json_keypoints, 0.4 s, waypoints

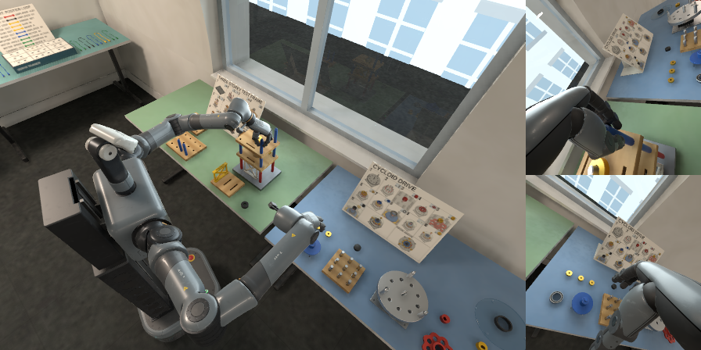R 539 -360 305, 0 0 -100, 100 0 0, 96, tips 17 -13 122, 29 106 123, 6 107 125, -18 107 121. L 637 93 319, 1 3 -100, -88 47 0, 10, tips 17 -31 124, 24 -56 124, 6 -60 124, -14 -43 57. Base. Camera 140 -670 1207, 35 52 -78, 85 -52 3
{"right": {"points": [538.6, -359.9, 424.5, 480.6, -359.9, 304.5, 596.6, -359.9, 304.5], "thumb": [16.9, -12.6, 122.0], "index": [29.1, 106.0, 123.5], "middle": [5.6, 106.9, 124.6], "ring": [-18.0, 106.8, 121.1]}, "left": {"points": [635.3, 89.7, 439.2, 623.2, 100.4, 319.3, 650.0, 86.0, 319.2], "thumb": [17.2, -30.8, 123.5], "index": [24.3, -55.7, 124.1], "middle": [5.6, -59.7, 124.0], "ring": [-13.5, -42.6, 56.6]}, "base": [0.0, 0.0, 0.000]}

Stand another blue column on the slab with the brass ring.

{"right": {"points": [538.9, -360.3, 425.1, 480.9, -360.3, 305.1, 596.9, -360.3, 305.1]}, "left": {"points": [635.5, 89.3, 447.1, 613.6, 105.6, 327.3, 659.8, 80.6, 327.0], "thumb": [17.2, -22.0, 123.5], "index": [25.5, -70.5, 124.3], "middle": [5.6, -71.5, 124.1], "ring": [-13.5, -39.9, 63.3]}, "base": [0.0, 0.1, 0.000]}
